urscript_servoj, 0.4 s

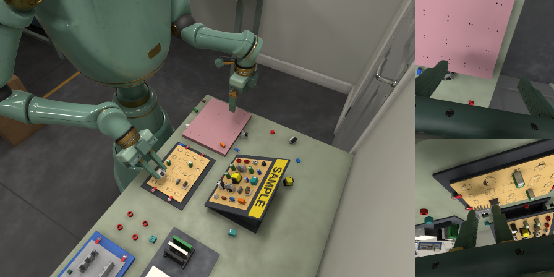R joints -26 28 -22 117 -5 -52 63, 306 -241 862, 68 0 -73, 3 100 3, 23. L joints 12 -6 -14 96 47 -135 64, 389 134 897, 0 0 -100, 0 100 0, 110. Torso joints 472. Base. Camera 650 -555 1585, -30 54 -79, 86 51 1
servoj([-0.4606, 0.4947, -0.3868, 2.0434, -0.0789, -0.9136, 1.0941]) # right
rq_move(201) # right
servoj([0.2035, -0.1019, -0.2409, 1.6731, 0.8210, -2.3606, 1.1197]) # left
rq_move(0) # left
set_torso([0.472])
set_base([0.000, 0.000, 0.0000])

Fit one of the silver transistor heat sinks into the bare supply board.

servoj([-0.4053, 0.4540, -0.3241, 2.0803, 0.2579, -1.1346, 1.1478]) # right
rq_move(210) # right
